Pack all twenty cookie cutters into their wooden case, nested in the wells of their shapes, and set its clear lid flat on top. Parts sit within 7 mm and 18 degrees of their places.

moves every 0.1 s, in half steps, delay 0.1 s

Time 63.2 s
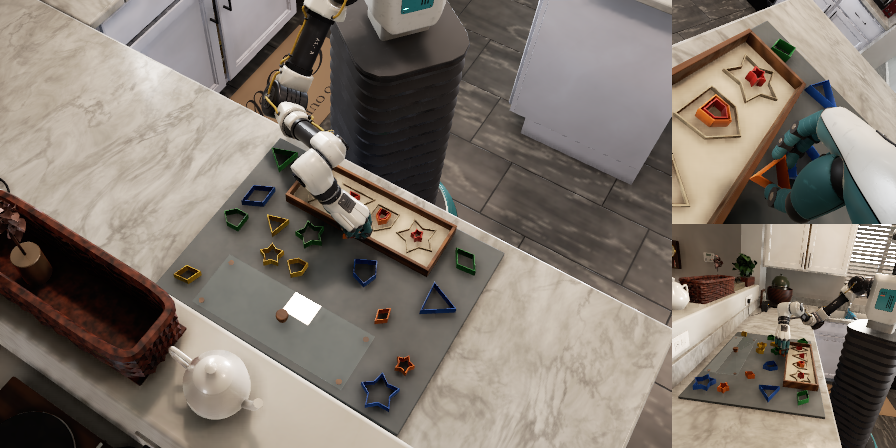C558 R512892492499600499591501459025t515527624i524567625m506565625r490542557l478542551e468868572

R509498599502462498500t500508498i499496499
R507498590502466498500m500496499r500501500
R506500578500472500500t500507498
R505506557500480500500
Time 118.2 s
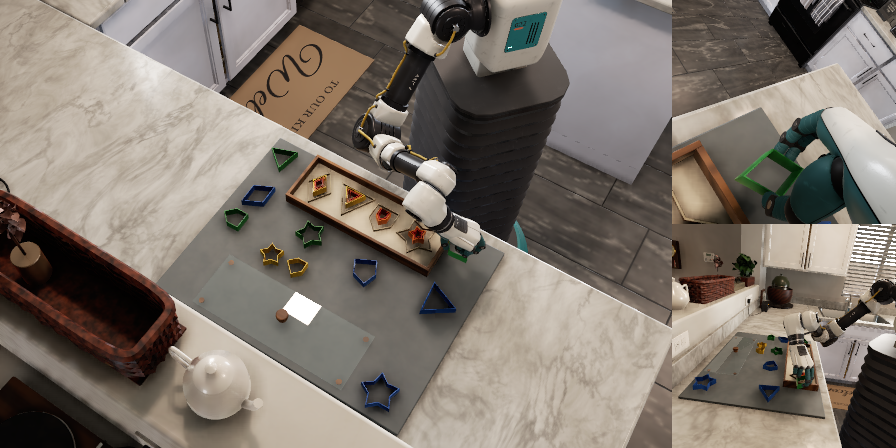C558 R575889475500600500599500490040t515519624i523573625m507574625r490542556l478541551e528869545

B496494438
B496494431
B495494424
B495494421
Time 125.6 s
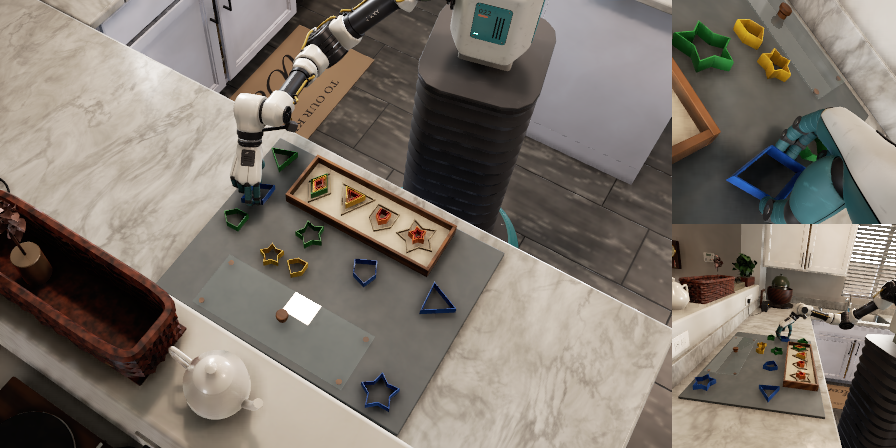C558 R451899524500600500488500401048t515514624i524577625m506577625r490540564l479539558e497861614

R538460506500486500500i499494499l501500498
R556478506500478500500r500500497l500500498
R573492509500472500500l500500498
R587496511500468498500t501511499m500495499r500501497l500500498
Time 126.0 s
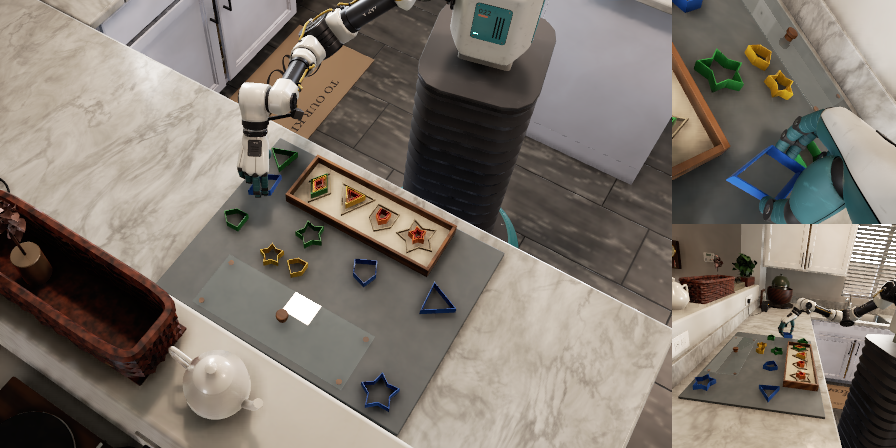C558 R458892525499600500498500400048t515514624i523577625m507576625r490540561l479540555e494858618

R593498512500464498500i500495500r500501497l500501498
R596498510500462500500l500501498
R592498510500464500500r500501498l500501498
R582498508502468498500
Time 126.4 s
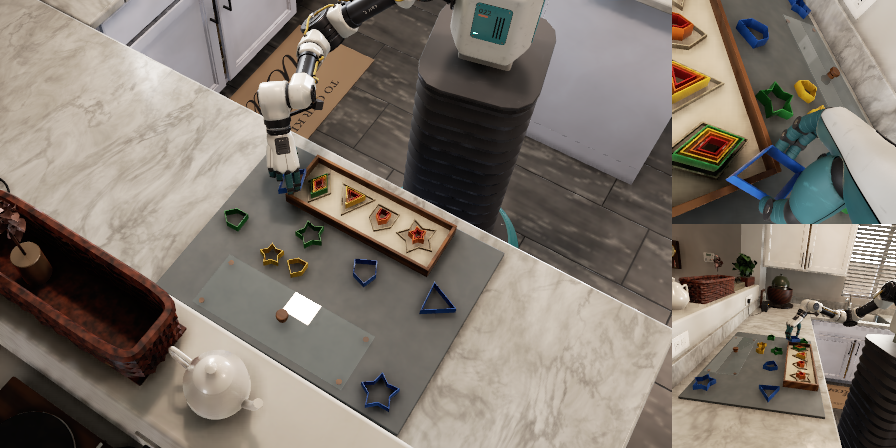C558 R473892527500600499519500402048t516514624i524577625m507577625r490541558l478540553e496858624

R566502508502474498500t500509499i500496499r500501499l500501499
R546508505500480498500m499496499r500502499
R526508502500488500500t500508499
R512502500t501509499
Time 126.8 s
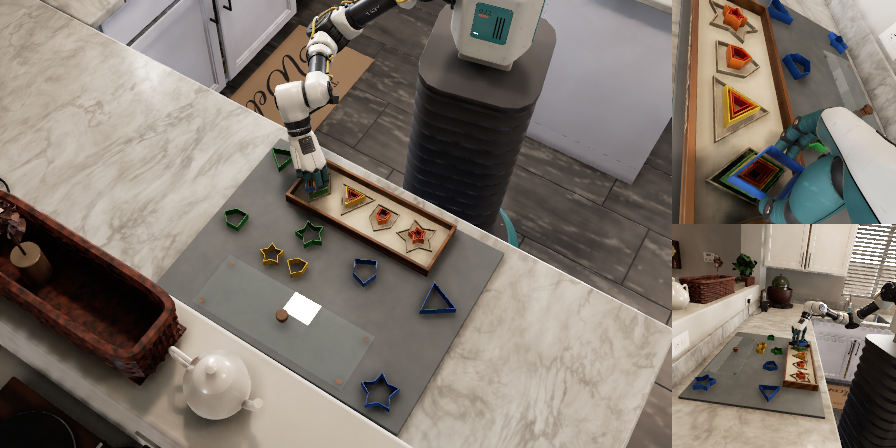C558 R489893529500600500540500409048t516514624i524577625m507577625r490542556l478542551e499862625

Rt501511499i499495500m500495499
Rt501512499
Rm500494499
R502498498
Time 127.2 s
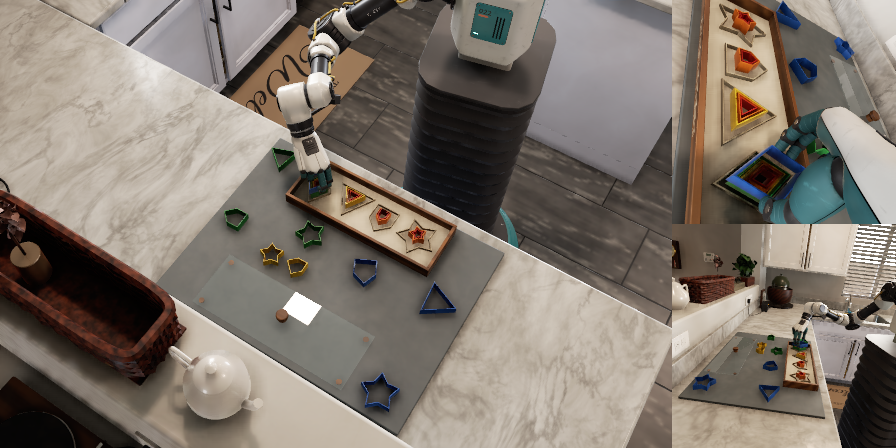C558 R491893529500600500542500409048t516514624i524577626m506577625r490543556l478542551e500863624

R502506498498500502500t500510499
R502514500m500495499
R502518500498500502500t500509499i500495499
R504518499t500508499i500496499
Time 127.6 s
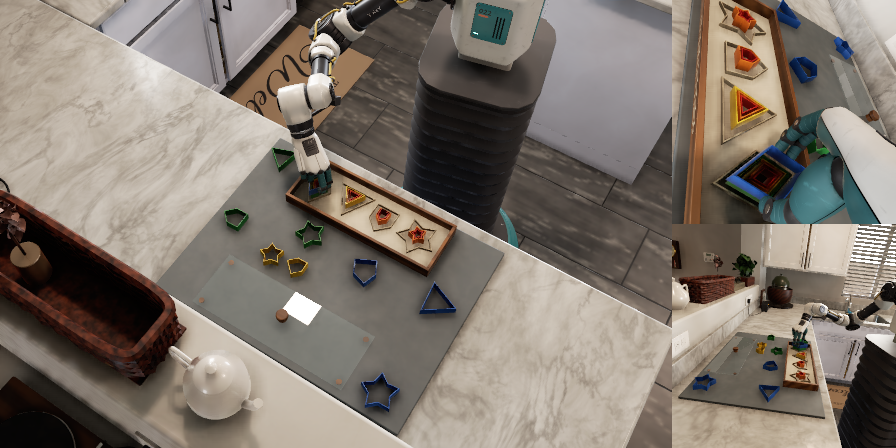C558 R491895529499600499542499409048t516514624i523577626m506577626r490543556l478542551e501863625

R504516499m500496499
R502512498
R502510500t500510499m500495499
R502508498t500512499i500495500
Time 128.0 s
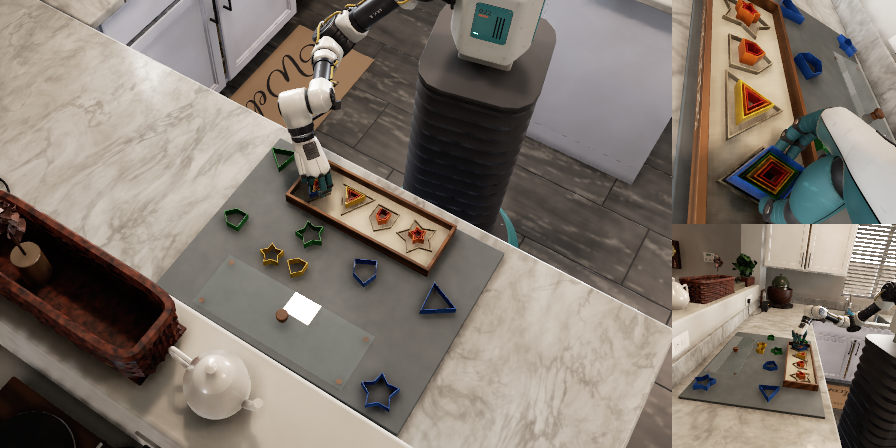C558 R491899529499600498542499409048t516514624i524577625m506577626r490543556l478542551e503865625

hold
hold
Rt501511499i499495499
R502498500t501509499
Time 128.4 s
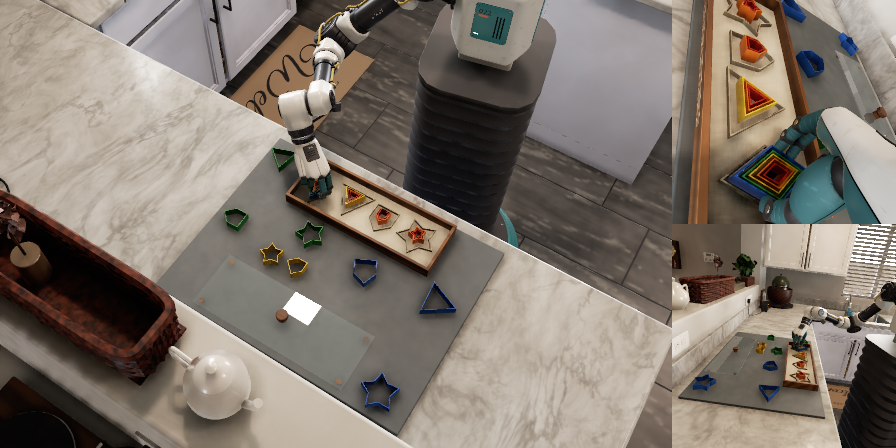C558 R491900529499600498542499409048t516514624i524577626m506577626r490543556l478542551e504866624

Rt501508499i499496499
Rt500504500i500498500m500498499
R502496500t499500500i501500500m500501500
R502494498t500498500i500502500m500502500
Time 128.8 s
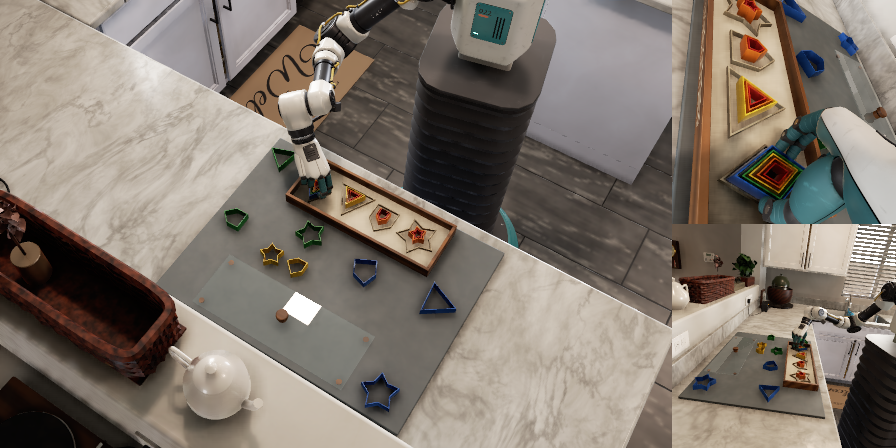C558 R491900529499600498542499409049t516513624i524577625m506577625r490543556l478542551e504866625

R502494498t500496500i500504500m500504500
R502484498t500494500i500508500m500508500r500499502l500499501
R502468500t500496500r500497503l500500503
R501460494t500499500i500504500m500504500r500499505l500499503
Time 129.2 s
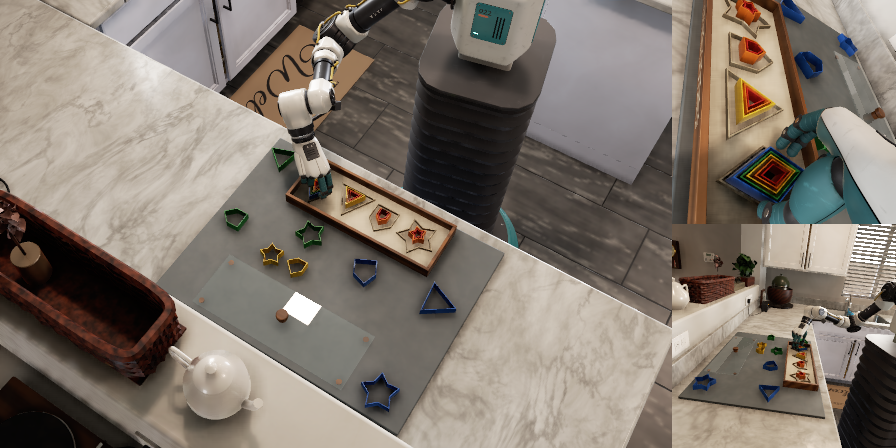C558 R491899529499600498542499409057t516510624i524581625m506581626r490543556l478542551e503865625

R499466482502502498500r500499503l501498506
R493480465503504496500r500500502
R488490446502506498500r500501504l500500503
R482496429502506500500r500500504l500500502
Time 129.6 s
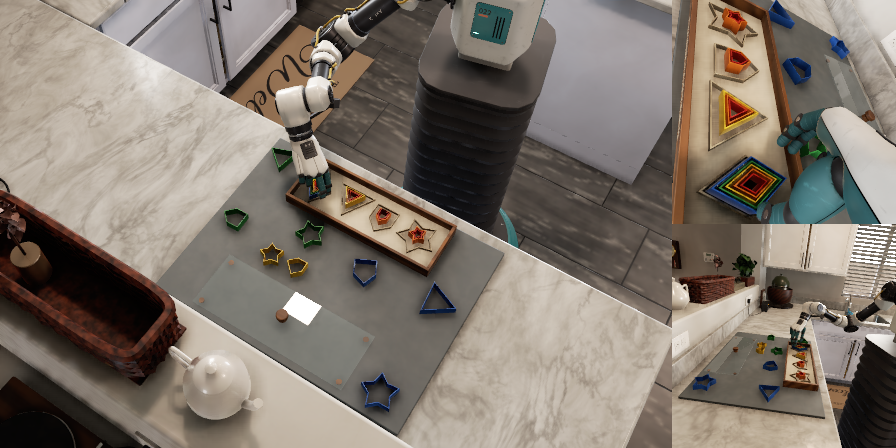C558 R489893524500600499541499409062t515509624i524585625m507585626r490541561l478539557e502865619

R481498414500508500500
R481496408500508500500
R479496408500510502500r500499501l501500501
R479496410500510502500r500499501
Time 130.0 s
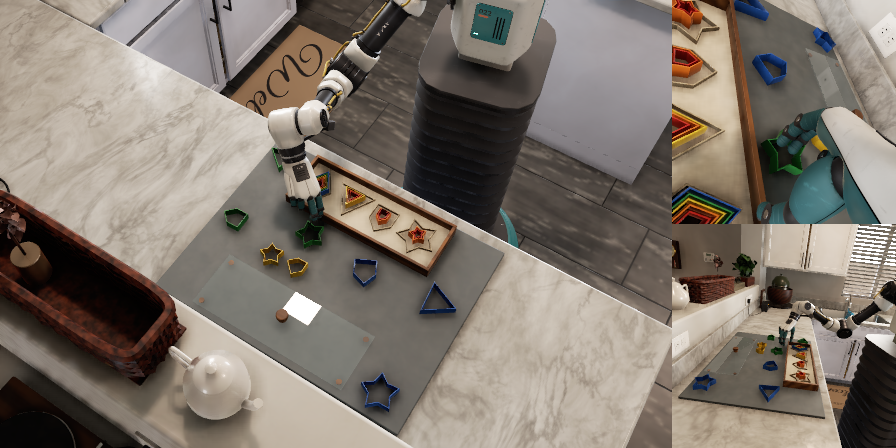C558 R485893507501600500536500407062t515509624i524585625m507585626r490541565l478539559e510870596

R479496410500510502500
R478496408500510502500
R477496410500510502500
R480498416497510504500
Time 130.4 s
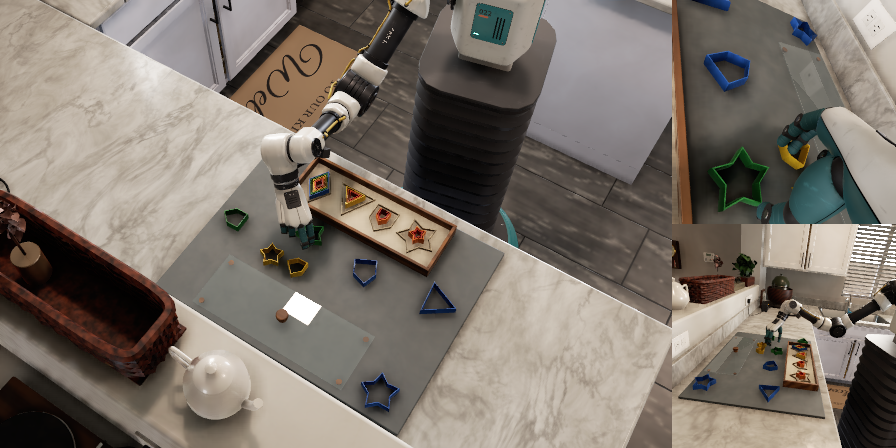C558 R480893487501600501529500404062t515509624i524585625m507585626r490540566l479539560e515864574

R481500422497508504500
R485510439498506502500
R488524458498506502500
R493528479
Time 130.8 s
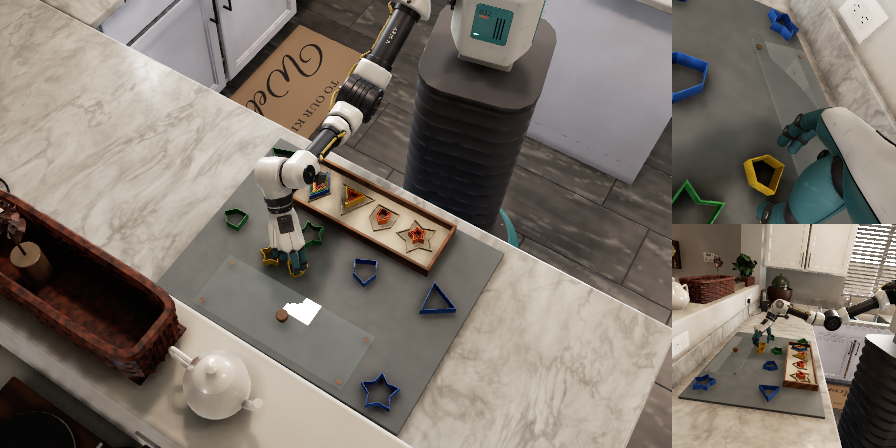C558 R477895472501600500525500403062t515509624i524585625m507585626r490540566l479539560e517851558

hold
R500500500
hold
hold
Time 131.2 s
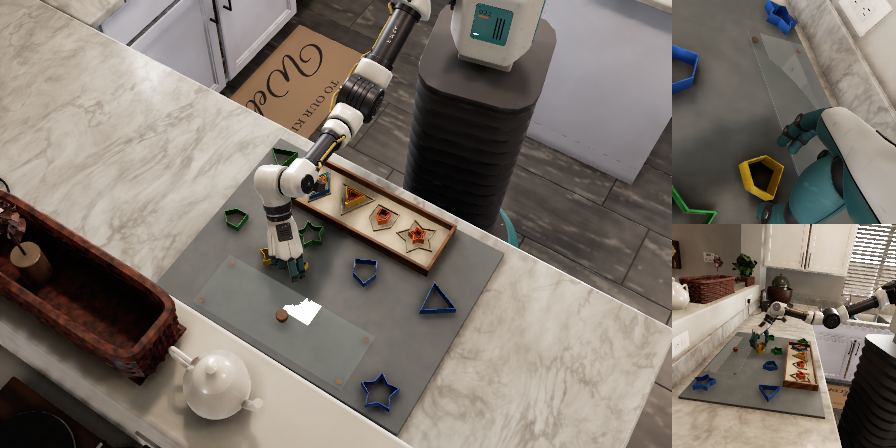C558 R476898470500600500523500403062t515509624i524585625m507585626r490540566l479539560e517848555

hold
hold
R503496505
hold
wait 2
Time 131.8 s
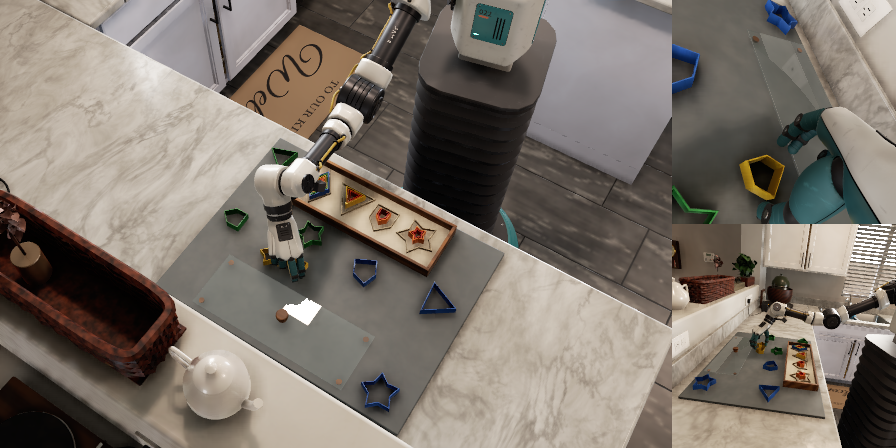C558 R476898471500600500523500403062t515509624i524585625m507585626r490540566l479539560e517848556

R504498503t500505500i500495500m500495500
R504502501
R504504501i500495500m500495500
R504504501t499504500i500495500m500495500
R504508503t499504500i500495500m500494500
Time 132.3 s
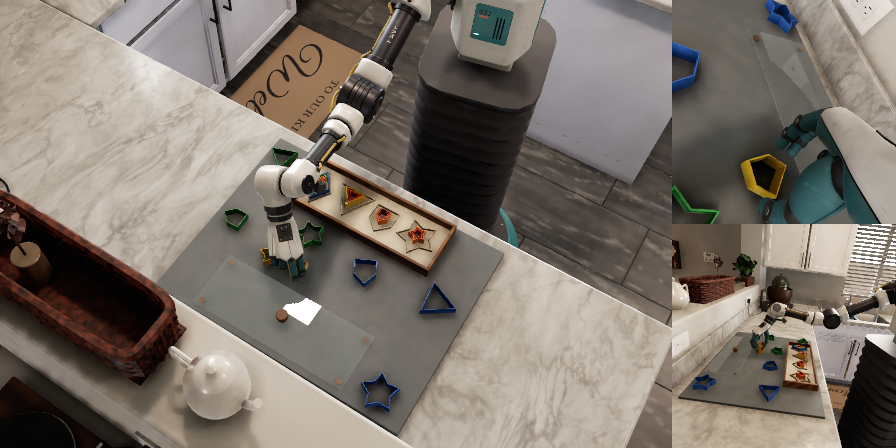C558 R476899470500600500523499403053t516513624i524581625m506581626r490540566l479539560e518848556

R504512503i500495500m500494500
R504510503t500504500i500495500m500494500
R502506502t500504500i500495500m500494500
Rt500504500i500495500m500494500
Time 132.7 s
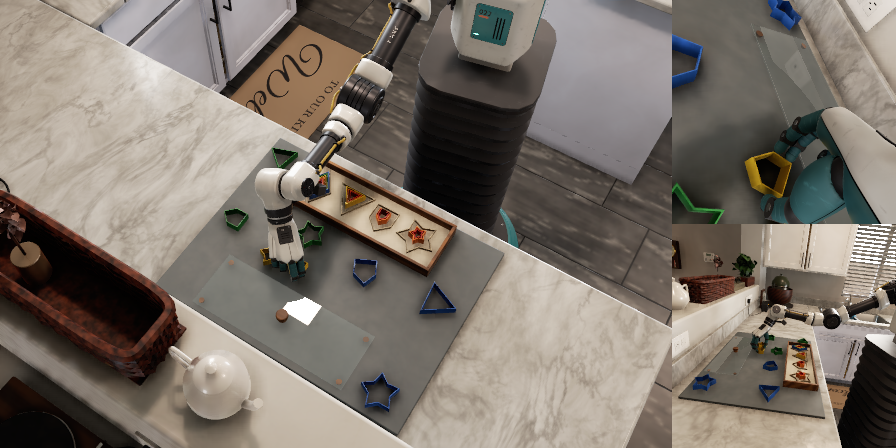C558 R476902471500600500523500403042t515517624i524575625m506574626r490540566l479539560e518848556

Rt500504500i500495500m500494500
R504496503t500499500i500497500m500500499
R504498503502500500500t500505499m500498498
Rt501511498i499497499m500496498r500501498l500500498
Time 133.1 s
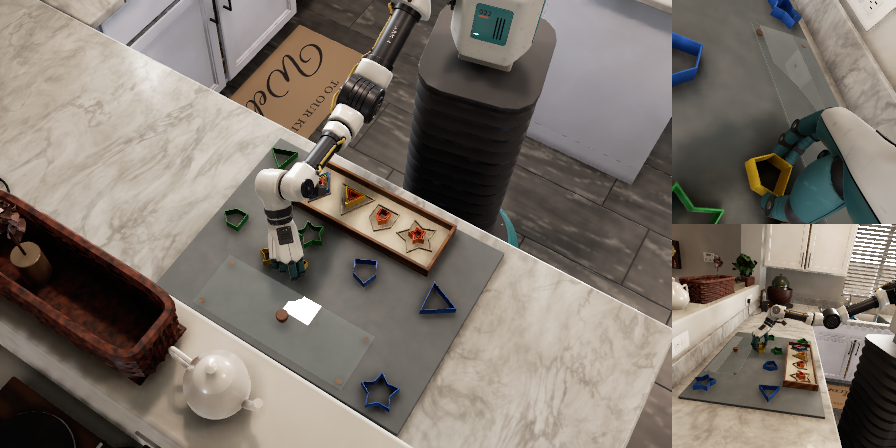C558 R476902471500600499523499403038t515518625i524570626m507570626r490540566l479539560e518848556

R504496501t501514498i499496499m500494499r500500497
Ri499495499l501500497
R504484503i499494499m499493499r500500497
R504464503m499493498r500500497l501500498
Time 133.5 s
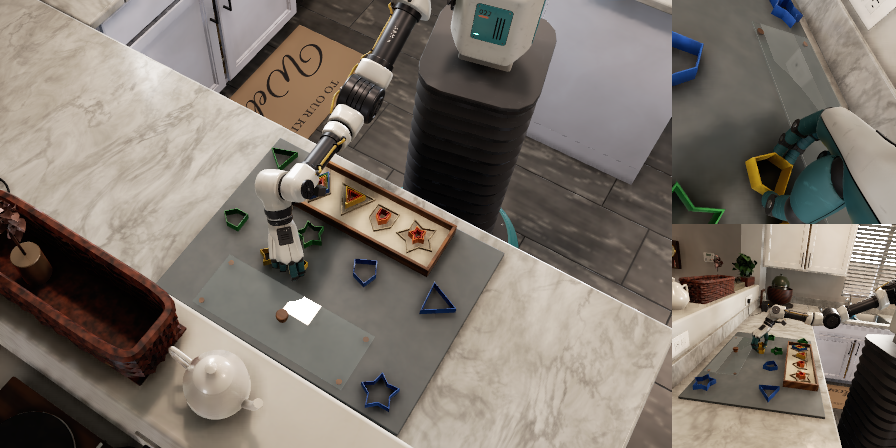C558 R476902471500600500523500403036t515519624i524571626m507570626r491540563l479540557e518848555

R502442502t501510498i500495499m499494498l500500498
R502426502t500509498i500496499m500495498r499500497l500500498
R504436503t500507499i500497499m500496499l500500498
R504464501l500501498
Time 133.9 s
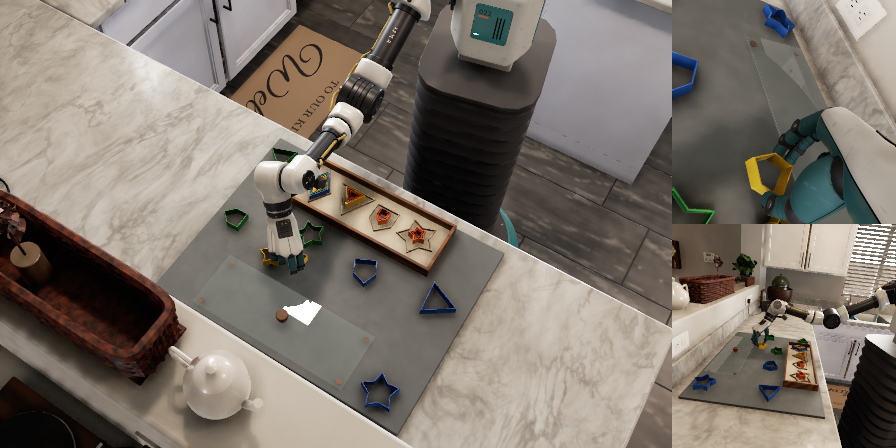C558 R476893471500600500523500403036t515519624i524570626m506569626r490540560l479540555e517848556

Rt500510499i500496500m500495499r500501499
Rt501512498i500495499r500501499l500501498
Rm500494498r500501498
Rt500509499i499496499m500495498
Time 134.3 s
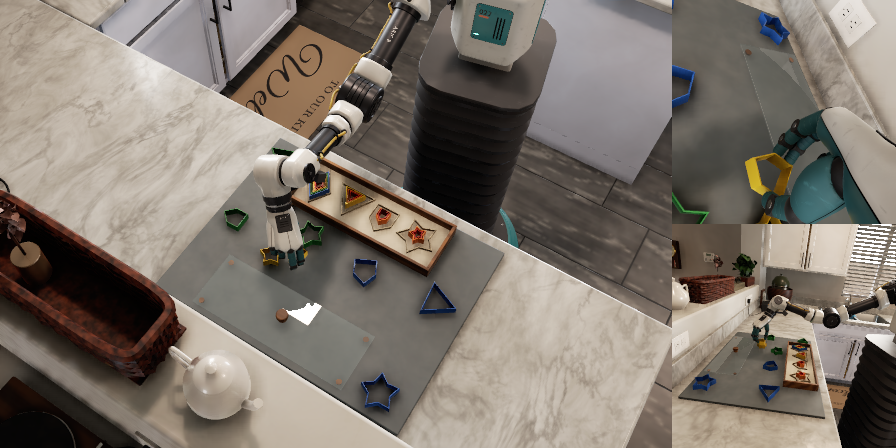C558 R476889471500600500523500403036t515519624i524570626m506570626r490541558l479541553e517847555

Rt500508499r500501499l500501499 B497506500
Rm500496499r500502500 B491515500
Ri500497499 B484526500
B478535500
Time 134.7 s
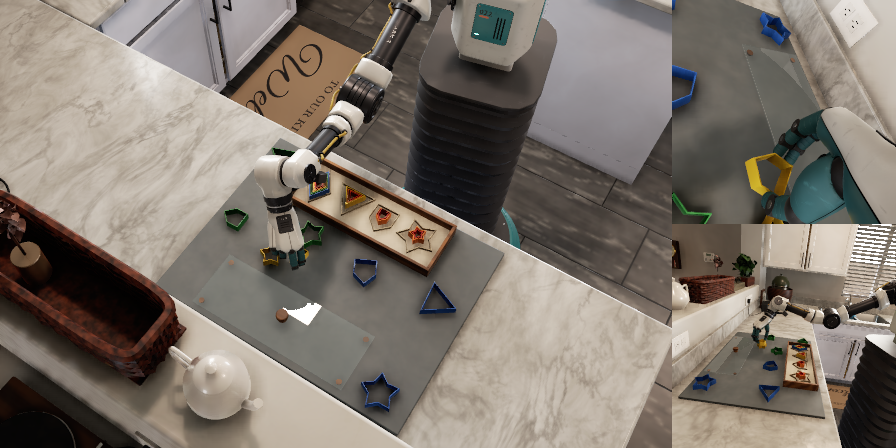C558 R477889471501600500523500403036t515519624i524570625m506569625r490541557l478541551e520848556

B475541500
Rt501510498i500496499m500495498 B473544500
Rt501511498r500500499 B474544501
B476539501
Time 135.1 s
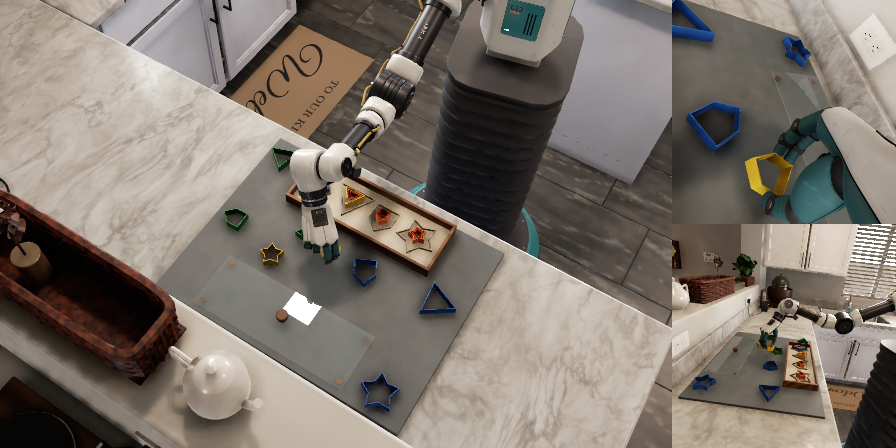C558 R499888475500600500523500403036t515519624i524570625m507570626r490543557l478542551e540848560

R492502501500500500500t501512498i499495499m499494498 B480533500
B486524500
Ri499494499 B492514500
hold
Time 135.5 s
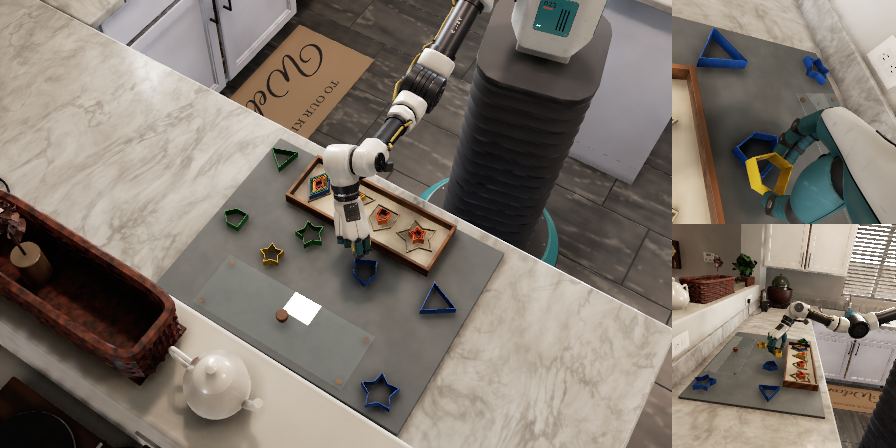C558 R514888477500600500523500403036t515519624i524570625m506570625r490543556l478542551e555847562

R496500499
hold
hold
hold
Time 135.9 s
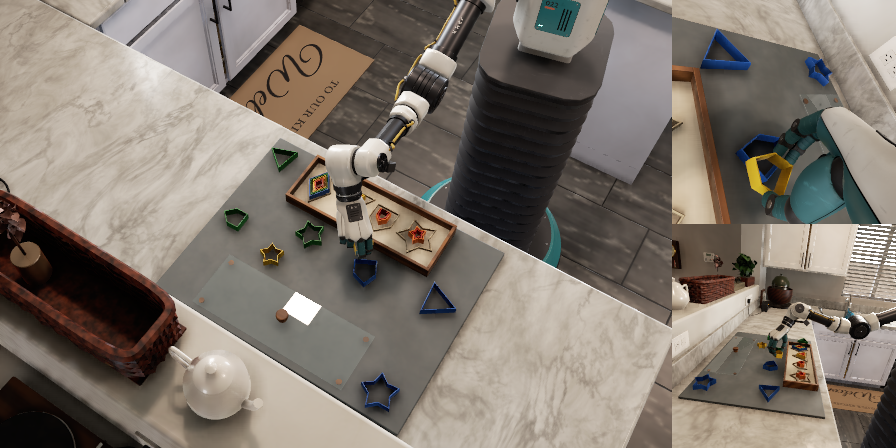C558 R515889478500600500523500403036t515519624i524570625m506570625r490543556l478542551e556847562

hold
hold
hold
hold
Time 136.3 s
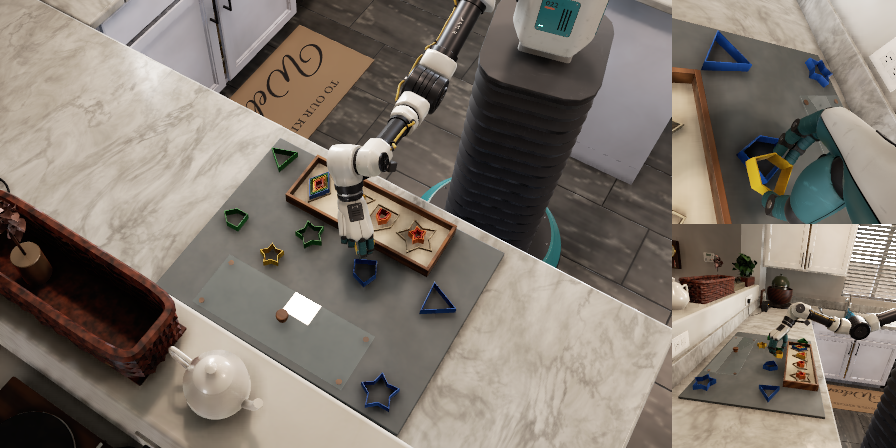C558 R517889478500600500524500403036t515519624i524570625m506570625r490543556l478542551e557848563

R503498505500508500500
R509498509500520500500
R513498518500534500500
R516498525500546500500
